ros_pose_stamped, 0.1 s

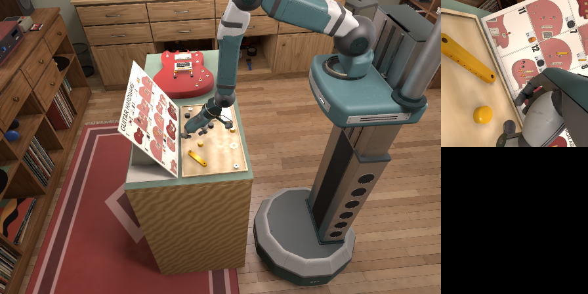R 567 -61 903, 10 -32 -94, 95 30 0, 16, tips 17 25 107, 17 69 108, 6 43 74. Base. Camera 498 804 1728, -3 -69 -72, -100 6 -2
pose: {position: {x: 0.5666, y: -0.0615, z: 0.9032}, orientation: {x: 0.583, y: 0.795, z: -0.101, w: 0.137}}
gripper: {position: 0.0164}
thumb: {thumb_x: 0.0168, thumb_y: 0.0247, thumb_z: 0.1066}
index: {index_x: 0.0171, index_y: 0.0688, index_z: 0.1079}
middle: {middle_x: 0.0063, middle_y: 0.0434, middle_z: 0.0741}
base: {forward: 0.0000, left: 0.0000, turn_left: 0.000}

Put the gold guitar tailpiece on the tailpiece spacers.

pose: {position: {x: 0.5661, y: -0.0150, z: 0.8990}, orientation: {x: 0.519, y: 0.832, z: -0.105, w: 0.167}}
gripper: {position: 0.0163}
thumb: {thumb_x: 0.0166, thumb_y: 0.0243, thumb_z: 0.1067}
index: {index_x: 0.0165, index_y: 0.0687, index_z: 0.1078}
middle: {middle_x: 0.0063, middle_y: 0.0434, middle_z: 0.0742}
